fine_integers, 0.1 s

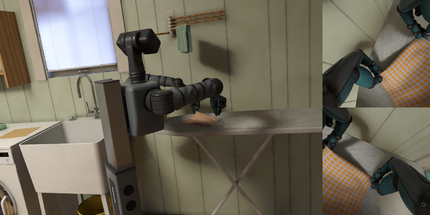R 566 92 925, 1 0 -100, 94 34 0, 0, tips 14 36 123, 23 47 124, 6 49 124, -10 42 60, -22 40 54. L 531 246 922, 0 0 -100, -100 -4 0, 0, tips 14 -30 125, 23 -45 124, 7 -46 125, -10 -43 56, -22 -42 51. Camera -455 -1115 1357, 47 86 -22, 86 -50 -12
56591,9157,92515,18019,25668,29,0,1441,3604,12333,2263,4656,12444,600,4870,12398,-967,4189,5988,-2169,4021,5449,53060,24646,92238,22588,-21753,-5,50,1419,-3001,12486,2338,-4504,12393,662,-4598,12503,-981,-4266,5577,-2203,-4185,5099

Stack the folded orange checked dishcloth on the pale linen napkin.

56529,9296,92553,18018,25667,32,1988,1541,2404,12433,2563,6556,12644,700,6670,12598,-966,4189,6188,-2169,4021,5649,53080,24654,92206,22588,-21754,-6,0,1595,-4549,12060,2149,-4037,12204,566,-4149,12156,-991,-4271,5564,-2155,-4132,5167
